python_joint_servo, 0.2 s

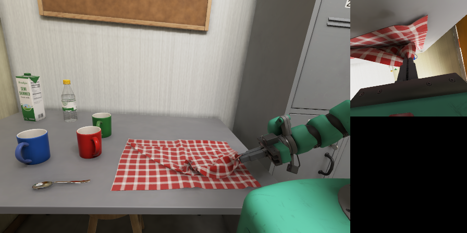R joints 11 19 37 27 -4 18 -144, 417 26 72, 7 90 -43, -100 8 0, 2. Torso joints 322. Camera -80 302 362, 95 -9 -31, -7 -99 8
arm.servo_j([0.199, 0.332, 0.641, 0.472, -0.069, 0.314, -2.521])
arm.gripper.move(0.002)
torso.move(0.322)

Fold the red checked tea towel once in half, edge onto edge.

arm.servo_j([0.177, 0.365, 0.610, 0.435, 0.022, 0.384, -2.674])
arm.gripper.move(0.000)
torso.move(0.321)
